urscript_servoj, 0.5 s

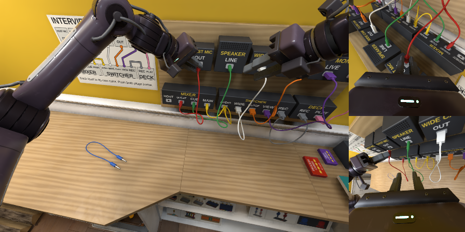R joints 120 74 -76 118 -79 18 -24, 487 -225 464, 57 42 -71, -2 -86 -52, 30. L joints 89 19 -57 82 -68 -6 -31, 607 -97 422, 40 -70 -59, 16 69 -71, 12. Torso joints 739. Base. Head -2 44. Camera 136 -5 654, 72 -3 -70, -4 -100 0
servoj([2.0998, 1.2838, -1.3221, 2.0536, -1.3769, 0.3157, -0.4142]) # right
rq_move(187) # right
servoj([1.5473, 0.3338, -1.0001, 1.4231, -1.1824, -0.1057, -0.5444]) # left
rq_move(226) # left
set_torso([0.739])
set_base([0.000, 0.000, 0.0000])
set_head([-0.0417, 0.7677])

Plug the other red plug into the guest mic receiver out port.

servoj([2.0992, 1.2830, -1.3227, 2.0521, -1.3765, 0.3153, -0.4152]) # right
servoj([1.5523, 0.3229, -1.0064, 1.3914, -1.1755, -0.0992, -0.5621]) # left
rq_move(255) # left
